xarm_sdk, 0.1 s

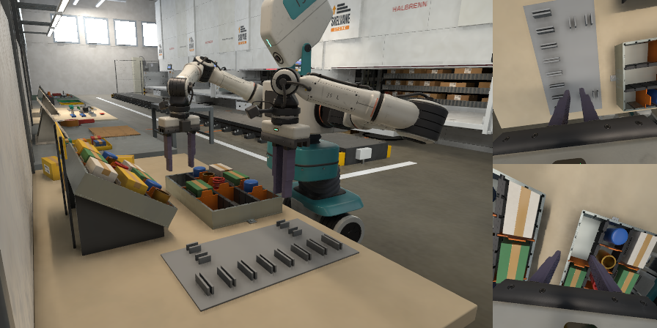R 485 -56 961, 1 -4 -100, -96 -27 0, 71. L 337 372 987, 0 0 -100, 12 -99 0, 24. Base. Camera 747 1058 1259, -40 -88 -25, -91 41 1
right.set_servo_cartesian([485.3, -56.0, 961.0, -179.9, -2.2, -74.4])
right.set_gripper_position(475)
left.set_servo_cartesian([337.2, 371.8, 986.8, 180.0, 0.0, 6.9])
left.set_gripper_position(160)
base.move(0.0, 0.0, 0.0)

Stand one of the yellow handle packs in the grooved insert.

right.set_servo_cartesian([505.1, -105.8, 960.9, -179.7, -4.7, -67.4])
right.set_gripper_position(501)
left.set_servo_cartesian([337.0, 371.9, 986.8, 180.0, 0.0, 6.9])
base.move(-0.1, 0.0, 0.0)
